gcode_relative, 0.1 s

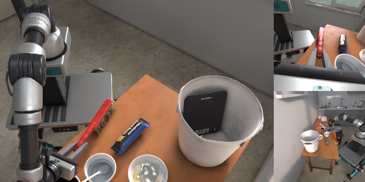R 163 -415 53, 41 76 -50, 88 -47 0, 22. Camera 349 -899 951, 5 63 -77, 100 -8 -1

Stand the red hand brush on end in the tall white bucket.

G91 G1 X0.0 Y0.0 Z0.0 A0.0 B0.0 C0.0 S0.0
